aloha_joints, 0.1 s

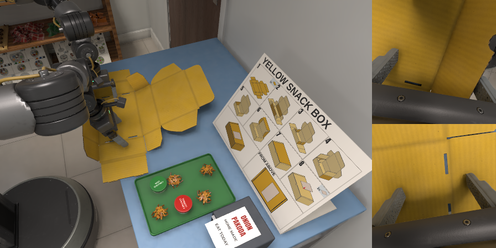R joints 94 11 -117 104 -65 -23 3, 538 -102 817, 36 -1 -93, -2 -100 0, 100. L joints 87 14 -101 95 -70 1 -101, 494 54 829, -5 -18 -98, -100 2 5, 110. Torso joints 693. Base. Camera 540 -703 1528, 24 59 -77, 93 -37 0
[1.524, 0.249, -1.755, 1.653, -1.213, 0.023, -1.762, 1.00, 1.648, 0.199, -2.043, 1.824, -1.126, -0.400, 0.047, 0.91, 0.693, 0.000, 0.000, 0.000]

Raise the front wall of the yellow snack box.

[1.528, 0.241, -1.763, 1.604, -1.209, 0.046, -1.817, 1.00, 1.634, 0.199, -2.048, 1.810, -1.112, -0.395, 0.019, 0.91, 0.692, 0.000, 0.000, 0.001]
